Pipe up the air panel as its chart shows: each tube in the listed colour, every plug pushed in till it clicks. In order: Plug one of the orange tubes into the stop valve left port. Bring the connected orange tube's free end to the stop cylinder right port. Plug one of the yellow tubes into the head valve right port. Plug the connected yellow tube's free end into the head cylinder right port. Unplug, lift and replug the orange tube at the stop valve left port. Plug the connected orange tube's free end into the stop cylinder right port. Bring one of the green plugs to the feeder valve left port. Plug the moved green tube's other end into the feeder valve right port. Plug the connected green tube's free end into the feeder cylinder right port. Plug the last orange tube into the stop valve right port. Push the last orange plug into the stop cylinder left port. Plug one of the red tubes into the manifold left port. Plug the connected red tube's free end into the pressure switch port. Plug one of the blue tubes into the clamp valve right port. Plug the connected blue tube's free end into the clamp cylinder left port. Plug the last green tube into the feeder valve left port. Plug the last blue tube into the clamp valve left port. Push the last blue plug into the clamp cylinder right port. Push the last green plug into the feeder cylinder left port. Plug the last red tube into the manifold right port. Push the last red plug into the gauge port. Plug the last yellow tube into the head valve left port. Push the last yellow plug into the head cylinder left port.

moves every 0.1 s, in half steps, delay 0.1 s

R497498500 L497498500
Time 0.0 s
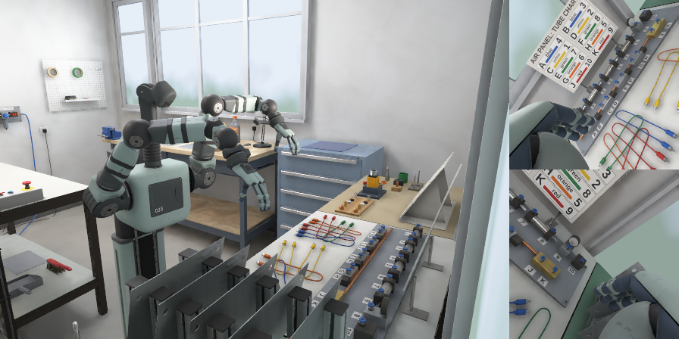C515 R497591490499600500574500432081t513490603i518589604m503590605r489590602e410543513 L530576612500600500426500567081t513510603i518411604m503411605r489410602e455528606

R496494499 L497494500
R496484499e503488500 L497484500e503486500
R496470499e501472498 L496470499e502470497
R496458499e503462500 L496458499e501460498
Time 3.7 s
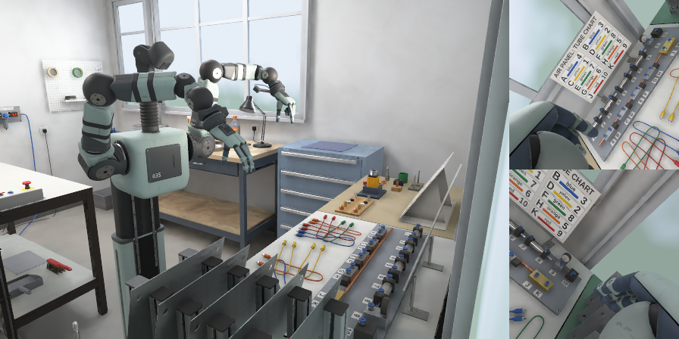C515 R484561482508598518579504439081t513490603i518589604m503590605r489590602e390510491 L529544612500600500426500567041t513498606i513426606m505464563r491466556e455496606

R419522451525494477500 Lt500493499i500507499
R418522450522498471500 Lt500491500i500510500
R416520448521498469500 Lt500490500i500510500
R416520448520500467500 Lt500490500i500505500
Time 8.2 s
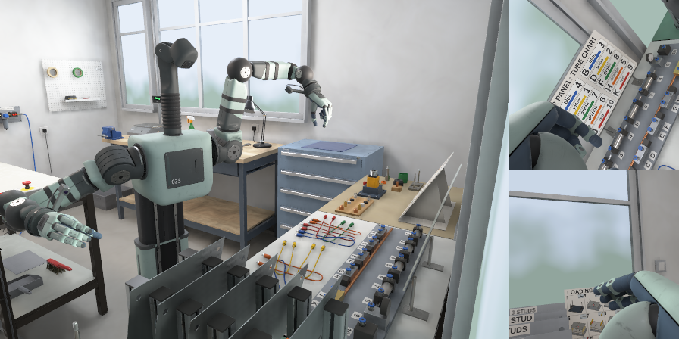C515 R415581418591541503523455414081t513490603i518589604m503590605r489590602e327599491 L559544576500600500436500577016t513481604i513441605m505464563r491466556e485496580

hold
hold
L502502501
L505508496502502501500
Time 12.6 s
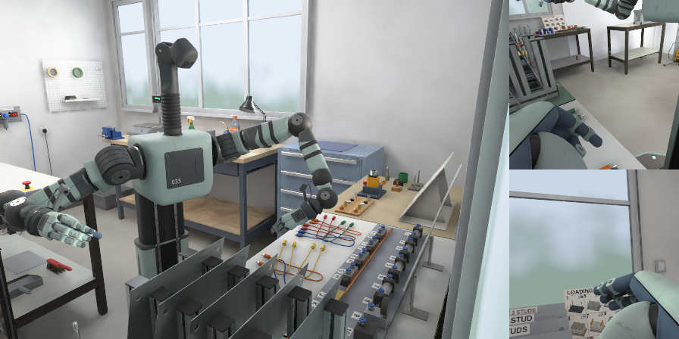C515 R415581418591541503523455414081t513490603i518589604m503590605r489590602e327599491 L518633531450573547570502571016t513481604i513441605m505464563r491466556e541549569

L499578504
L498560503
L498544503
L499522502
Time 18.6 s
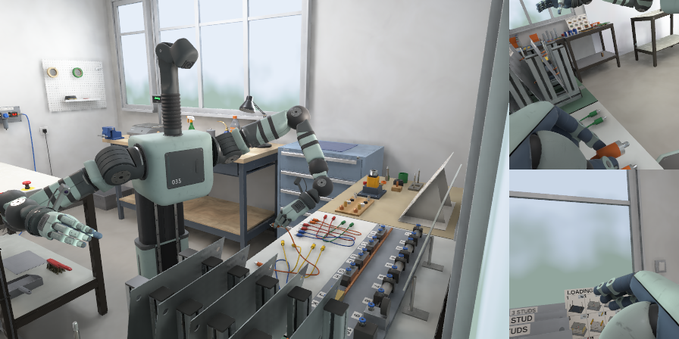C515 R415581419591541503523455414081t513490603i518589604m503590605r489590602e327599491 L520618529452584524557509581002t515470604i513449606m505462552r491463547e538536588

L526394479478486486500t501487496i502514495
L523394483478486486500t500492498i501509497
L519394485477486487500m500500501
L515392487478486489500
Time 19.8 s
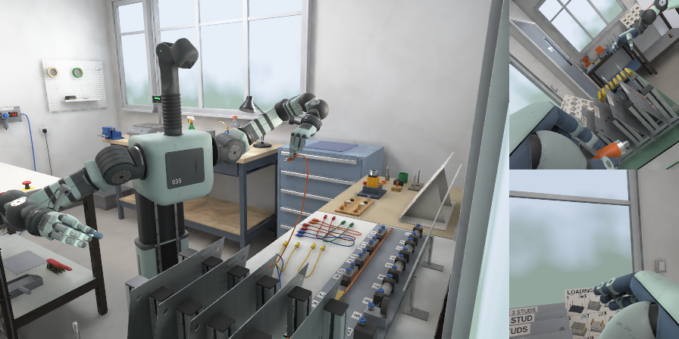C515 R415581418591541503523455414081t513490603i518589604m503590605r489590602e327599491 L529556520477594474538533586003t515471605i513449606m505462553r491463547e529535619

L496388505478486486500e497498508
L496398509480486487500e495494504
L493414512483488489500e495496504
L487446520490490490500e498504506
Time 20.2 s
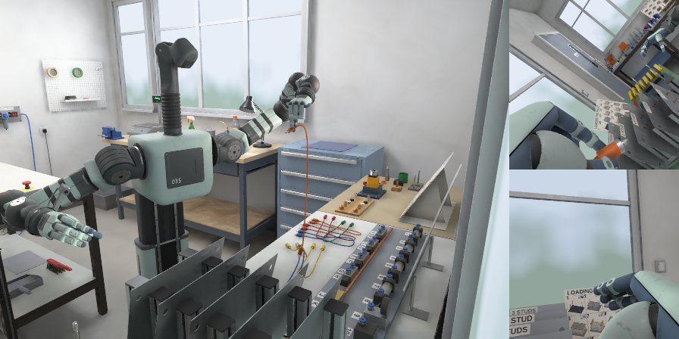C515 R415581419591541503523455414081t513490603i518589604m503590605r489590602e327599491 L528536521488591459533542584003t515471605i513449606m505462553r491463547e528535620

L482484534497490488500e502518514
L475522549504488485500t501488496i502510497e505536524
L471552558508484483500t501487495i502512496e507550528
L476572555510480480500t501485494i502514495e510556523
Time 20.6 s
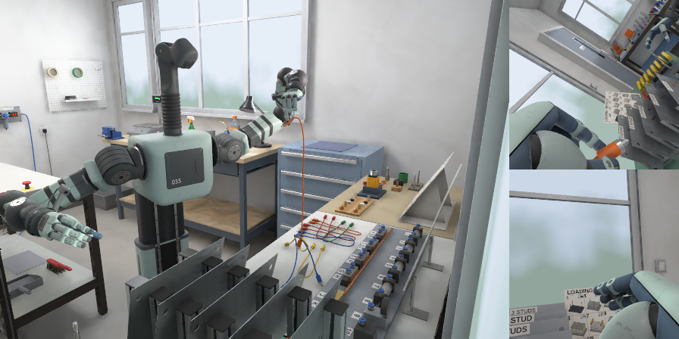C515 R415581418591541503523455414081t513490603i518589604m503590605r489590602e327599491 L524536529501591458530540587002t515471605i513449606m505462553r491463547e529539623

L490584543511480478500t501484494i503516494e511554516
L511586521513480480500t500483494i503517494e508540509
L531582499512480481500i503518493m500500499e510526497
L546580480511480478500e511512488
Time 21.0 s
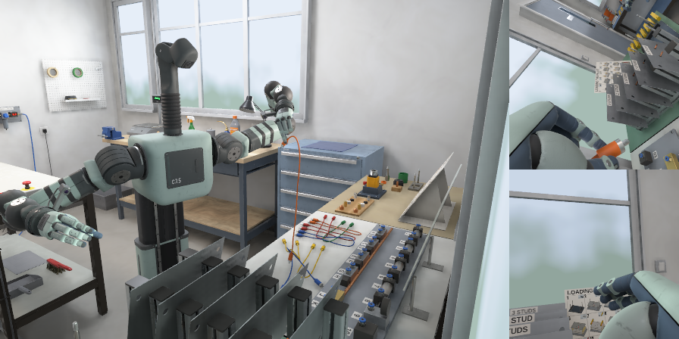C515 R415581419591541503523455414081t513490603i518589604m503590605r489590602e327599491 L525554536521592467521529594001t515470604i514449606m505462553r491463547e531551627

L556580470513480477500t500488496i502514495e512500481
L560578465513478477500t500489496i502512496
L562576462513478477500t500487496i502513496
L562576462510478477500t501486495i503515495
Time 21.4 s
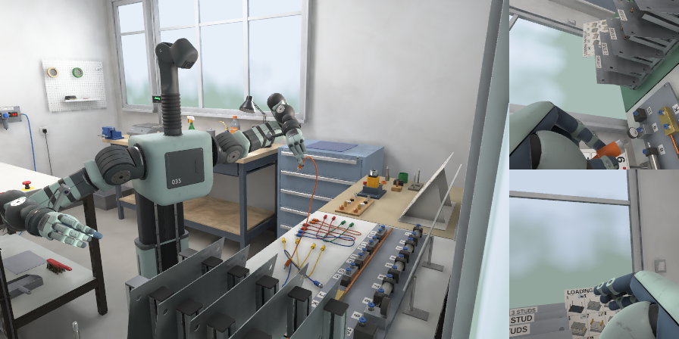C515 R415581418591541503523455414081t513490603i518589604m503590605r489590602e327599491 L539572529540590481509517598002t515470605i513449606m506462552r491463547e533552623

L563578460510478477500t501484494i503517494
L563580460513478477500t501482493i503519492
L563580460513478477500
L562582462510478477500
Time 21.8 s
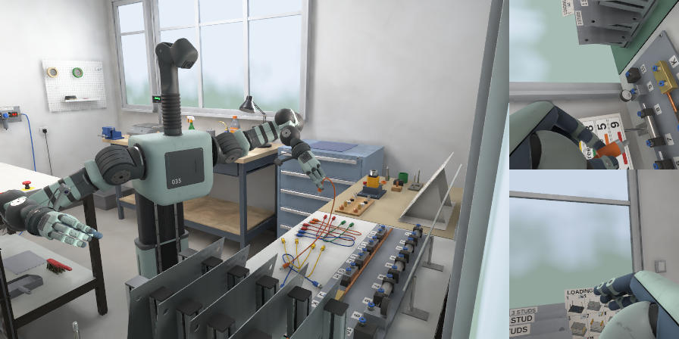C515 R415581419591541503523455414081t513490603i518589604m503590605r489590602e327599491 L553589521557582498494507600001t515470605i513450606m506462552r491463547e537547612

L559584462511478476500
L555588464510478477500
L551592466507482480500
L545596471504488488500
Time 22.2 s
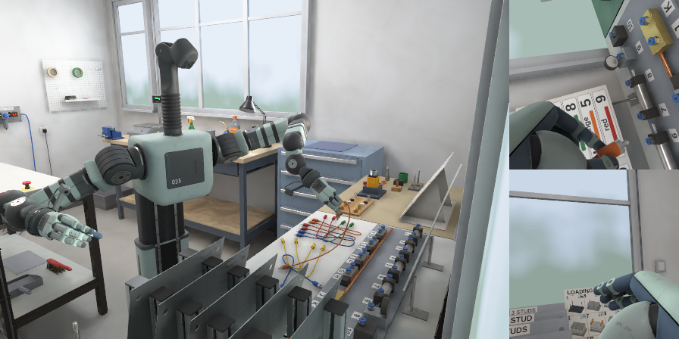C515 R415581418591541503523455414081t513490603i518589604m503590605r489590602e327599491 L566607513569571515479501598001t515470605i513450606m506462552r491463547e541546593

L538600476
L532594481e510546467
L525582487e508542473
L516564489e505534476
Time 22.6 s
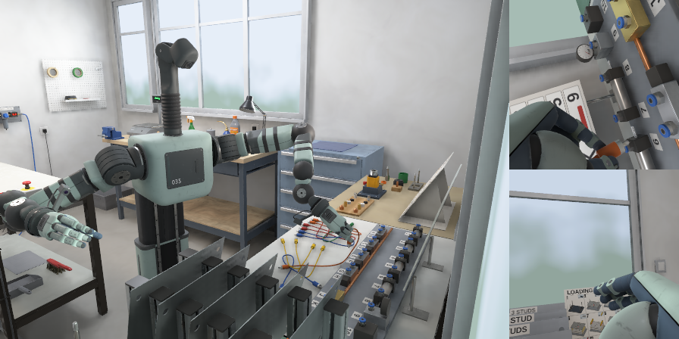C515 R415581418591541503523455414081t513490603i518589604m503590605r489590602e327599491 L574628508571568519475500597001t515470605i513450606m506462552r491463547e544554581

L510544493e503524482
L505524496t500485494i503516494e503514487
L503508500500500500500t500490497i502511497e500506493
L500500503t499492497i501509497
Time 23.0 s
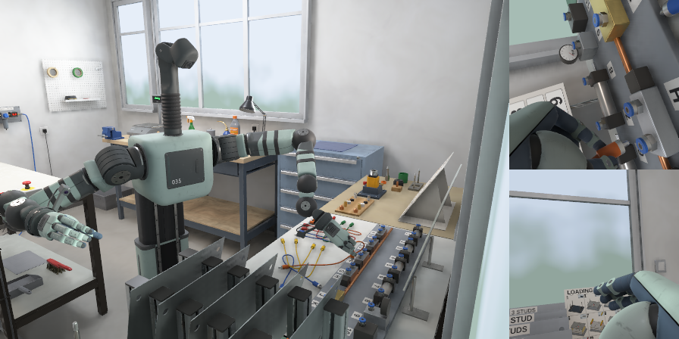C515 R415581418591541503523455414081t513490603i518589604m503590605r489590602e327599491 L576637506571568518475500597002t515470605i514450606m506462552r491463547e544559578

L499498502m500500501
hold
Lt500491497
hold
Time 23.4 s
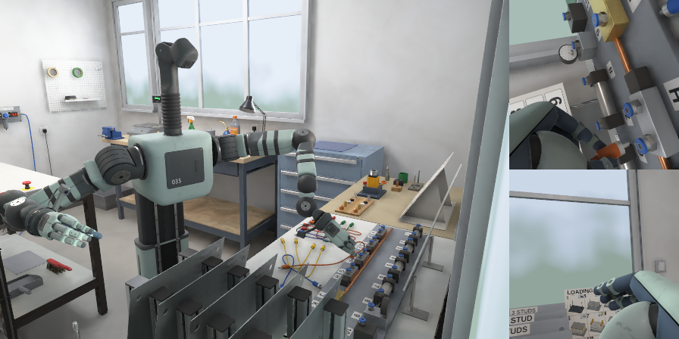C515 R415581418591541503523455414081t513490603i518589604m503590605r489590602e327599491 L576637506571568519475500597002t514471604i513449606m506463553r491463547e544560577

L500500503500500497500
L501504506502500494500
L501510508503500492500
L501510508502500491500
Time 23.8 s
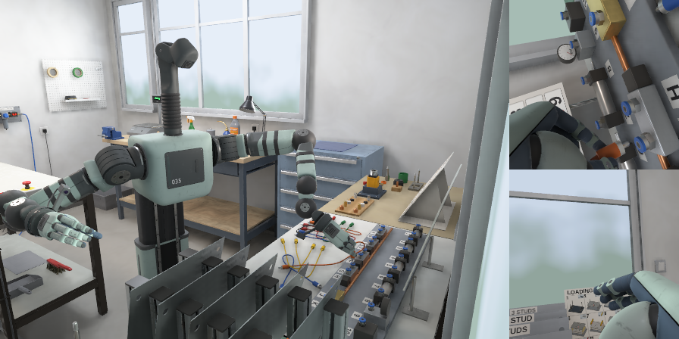C515 R415581418591541503523455414081t513490603i518589604m503590605r489590602e327599491 L577637506573566519475499597002t514471604i513449606m506463553r491463547e544560577

L501510506500500493500
L500510503501500496500
L500510503
L499508504498500499500
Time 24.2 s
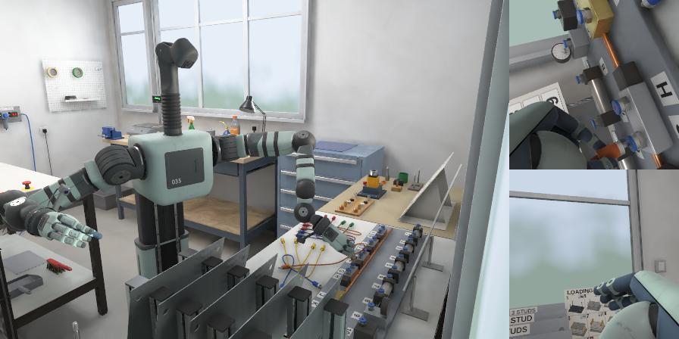C515 R415581418591541503523455414081t513490603i518589604m503590605r489590602e327599491 L577640507576562520475500597002t514471604i513449606m506463553r491463547e544561575

L499508504496500499500
L499508504494500501500t503489497i502511496
L501508506t503488497i502513496
Lt503486496i502514495
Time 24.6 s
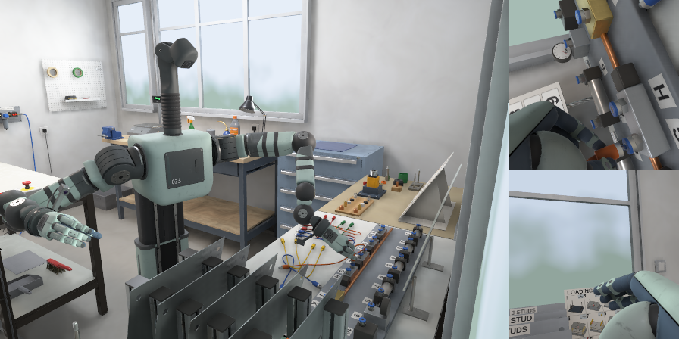C515 R415581418591541503523455414081t513490603i518589604m503590605r489590602e327599491 L577641507576563518475503597002t513470604i513449606m506462553r491463547e544562575

L499504504500500500500t503485494i503516494
L499504504t503483494i503518493
Li503519493
hold
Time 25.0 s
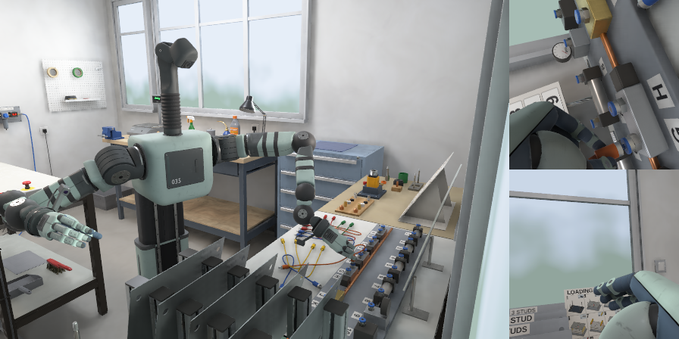C515 R415581418591541503523455414081t513490603i518589604m503590605r489590602e327599491 L577641507576562518475503597001t513470605i513449606m506462553r491463547e544562575

L499506504t504475489i505526488
L501508506497500500500t505472486i506529485
L501510506t505471486i506530485
L500512507497500500500t506472486
L501514506497500500500i506530484
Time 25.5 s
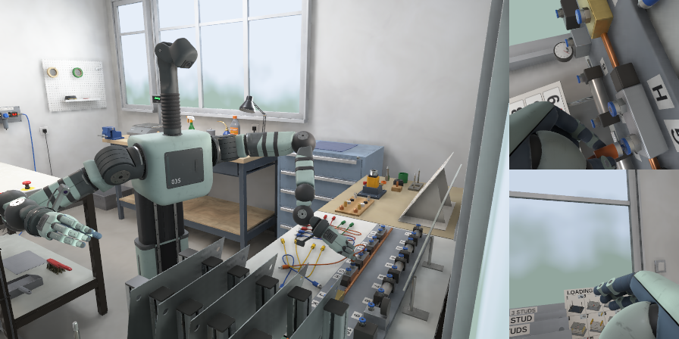C515 R415581418591541503523455414081t513490603i518589604m503590605r489590602e327599491 L577641507576562517475505597001t513469604i513449606m506462553r491463547e544562575

hold
hold
hold
L501516508499502502500
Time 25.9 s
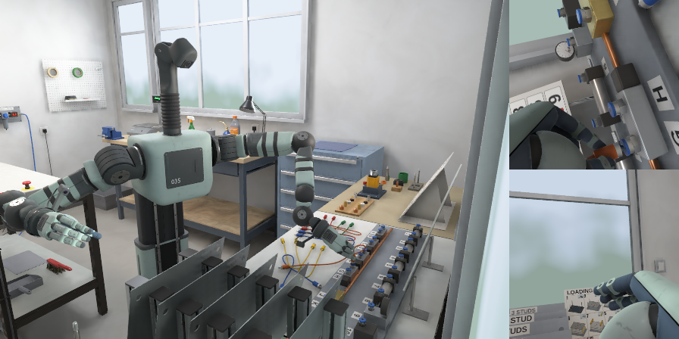C515 R415581418591541503523455414081t513490603i518589604m503590605r489590602e327599491 L577642507577562516475507596000t512469604i513449606m506462553r491463547e544562575

L501518508
L500520510497500500500
L500522510
L501520508t509473486
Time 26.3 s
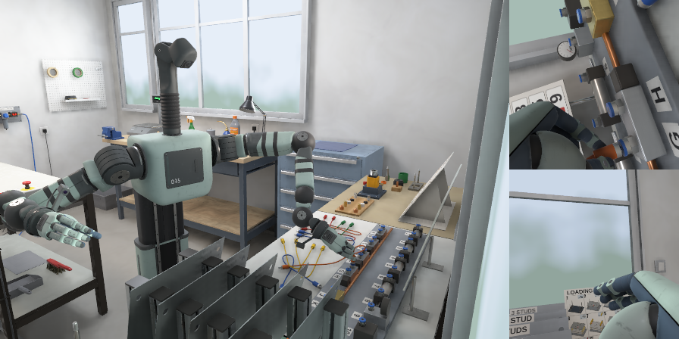C515 R415581418591541503523455414081t513490603i518589604m503590605r489590602e327599491 L577643508577562514475510596000t512468604i513449606m506462553r491463547e544562575

hold
hold
L501506506t505486495i503516494
L501500506t499500500i500501500
L502500504t499501500i499500500
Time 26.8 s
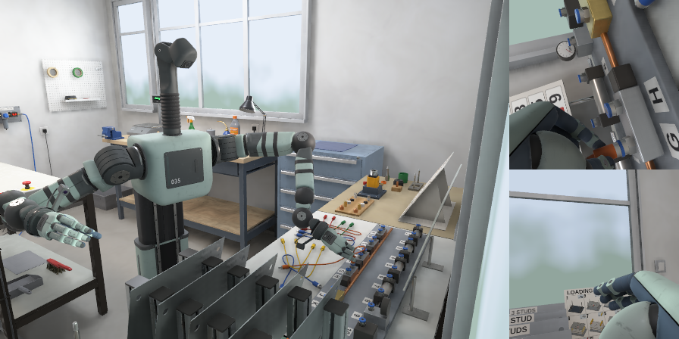C515 R415581418591541503523455414081t513490603i518589604m503590605r489590602e327599491 L577643507577562514475509596001t512468604i513448606m506462553r491463547e544562575

L499498504e502504504
L492492501t500501500i500500499e501504506
L483482499t500501500e500500507
L470466497t500505500i500497499
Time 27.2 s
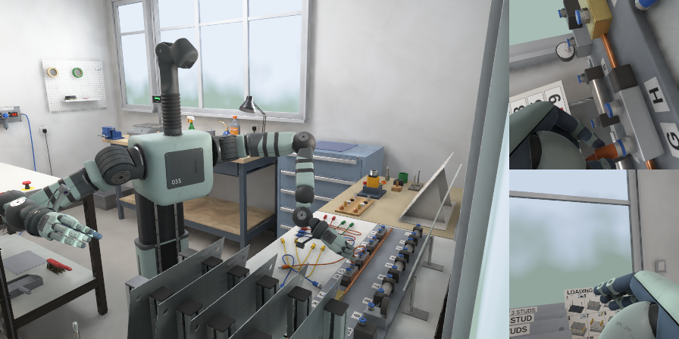C515 R415581418591541503523455414081t513490603i518589604m503590605r489590602e327599491 L576642507577562514475509596003t512470604i512446606m506462553r491463547e544562576

L461454495499500502500t501509500i500493499m500501504r500501504
L468450496497502513500t501509500
L481450498496504525500t501507500i500497500m500502504r500501504
L489448502496506532500m500500505r500501504
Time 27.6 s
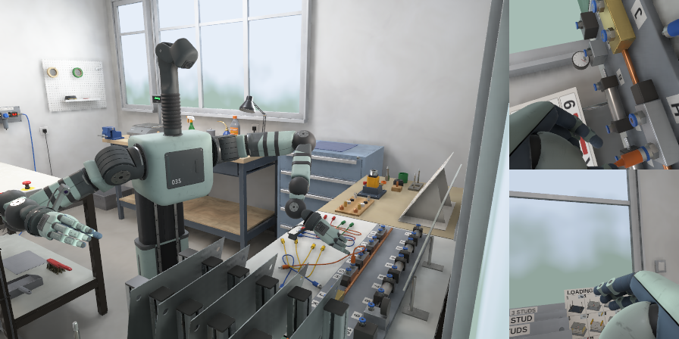C515 R415581418591541503523455414081t513490603i518589604m503590605r489590602e327599491 L569632506573568513475508597014t512479604i513440605m506464557r491464550e544560582

L492450504498508536500m500500505r500501504
L487456507496506538500r500501503
L479464511496506538500r500501502
L469480517496506538500
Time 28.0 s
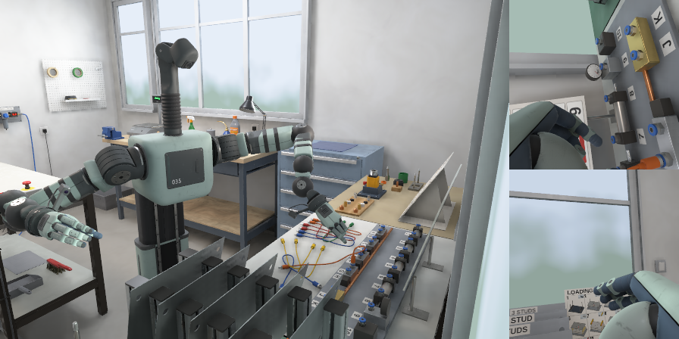C515 R415581419591541503523455414081t513490603i518589604m503590605r489590602e327599491 L566624507555583508478505597016t513481604i513440605m506464561r491466554e544556589

L464496520496506538500
L463508522496506538500
L465514523496506535500
L467518523496506535500
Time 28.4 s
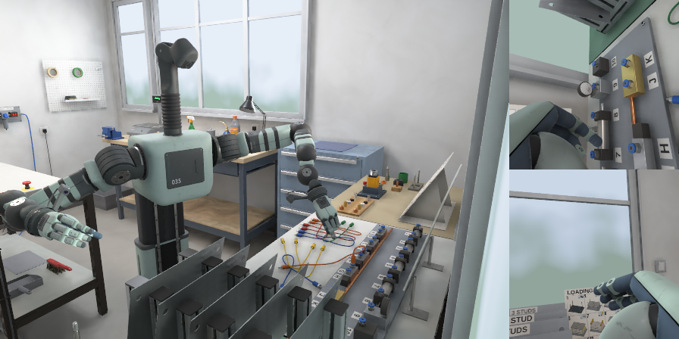C515 R415581418591541503523455414081t513490603i518589604m503590605r489590602e327599491 L558623510530595504482502598016t513481604i513440605m506464562r491466555e543556598

L467520523496506538500
L467522523496506538500
L469524521496508538500
L470526523496508538500
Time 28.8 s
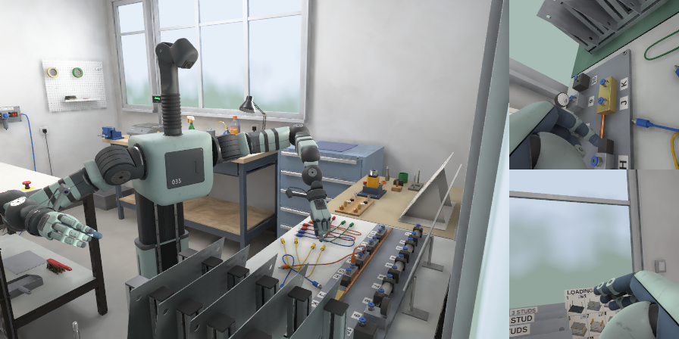C515 R415581418591541503523455414081t513490603i518589604m503590605r489590602e327599491 L550627514503600500486500599016t513481604i513440605m506464562r491466555e542559604

L471528521495506536500
L473532519495506536500
L475536516496506538500
L479538514496506538500e503526492
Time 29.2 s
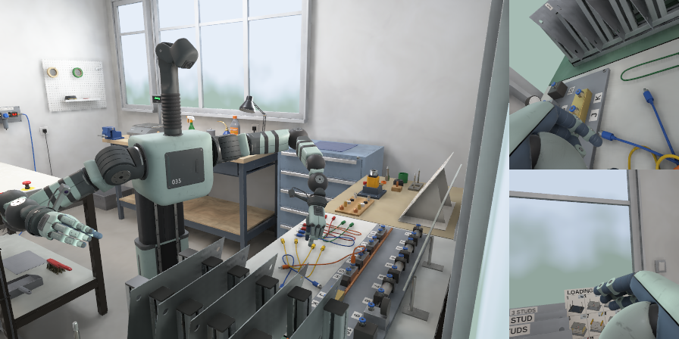C515 R415581419591541503523455414081t513490603i518589604m503590605r489590602e327599491 L542634519475597497491500600016t513481604i513440605m506464562r491466555e542563608

L480540513496506535500e503532490
L486544512496506535500e507528480
L490546510495506536500
L494546505496506535500
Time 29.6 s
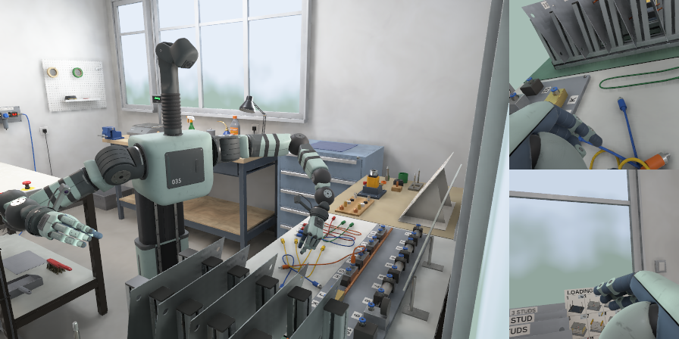C515 R415581419591541503523455414081t513490603i518589604m503590605r489590602e327599491 L538644521447584497496501600016t513481604i513440605m506464562r491466555e543571604

L498542503497506530500
L499526502498504519500
L498508503500500507500
hold
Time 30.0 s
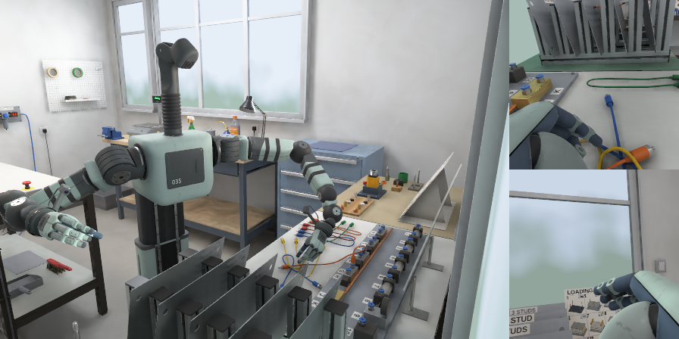C515 R415581418591541503523455414081t513490603i518589604m503590605r489590602e327599491 L537651522432573498500503600016t513481604i513440605m506464562r491466555e544575598

hold
hold
hold
L501500498
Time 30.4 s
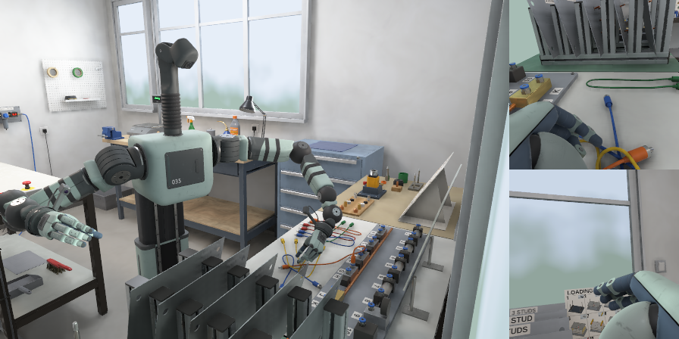C515 R415581419591541503523455414081t513490603i518589604m503590605r489590602e327599491 L536650522432573497499503600016t513481604i513440605m506464562r491466555e544575599

hold
hold
hold
L499488502
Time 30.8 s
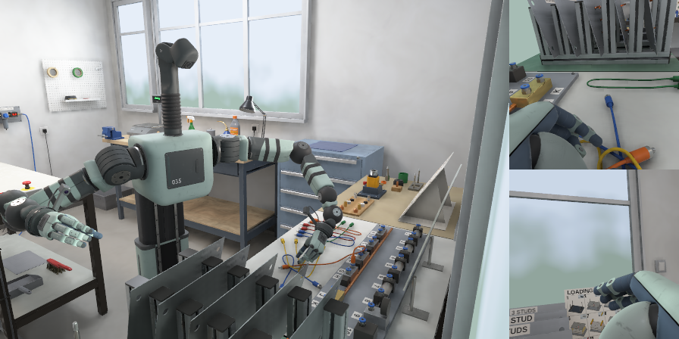C515 R415581418591541503523455414081t513490603i518589604m503590605r489590602e327599491 L537651521432573497499503600016t513481604i513440605m506464562r491466555e544575598

L499478502
L499464502
L499450502
L499446502
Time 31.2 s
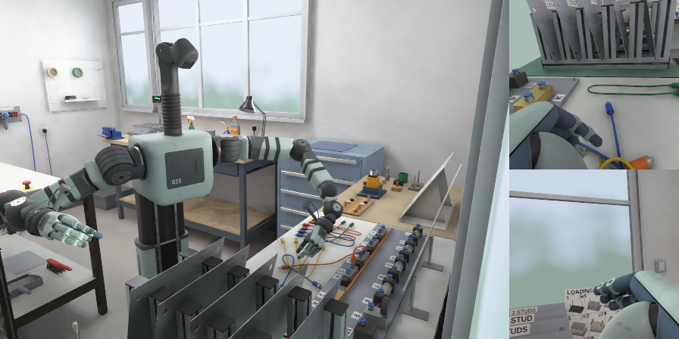C515 R415581418591541503523455414081t513490603i518589604m503590605r489590602e327599491 L537645521432573497499503600016t513481604i513440605m506464562r491466555e544573600

L499454502
L499484502
L499514502
L499540502
